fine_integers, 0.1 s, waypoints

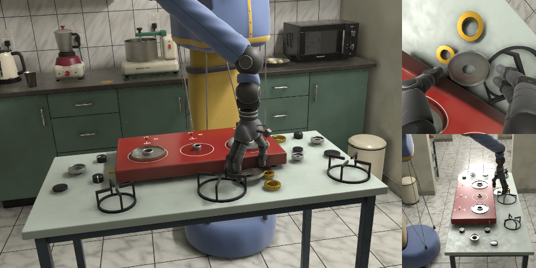R 852 -337 43, -1 1 -100, 35 -94 -1, 113, tips 0 -69 177, 15 67 178, -15 67 178. Base. Camera 1953 -950 632, -87 35 -34, 39 92 -5
85213,-33714,4326,-30802,-5551,60,11312,0,-6852,17684,1517,6715,17810,-1517,6705,17802,0,0,0

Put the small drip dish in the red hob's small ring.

85221,-33688,4031,-30855,-5463,-34,11391,0,-6901,17665,1517,6751,17806,-1517,6743,17798,5,9,-6
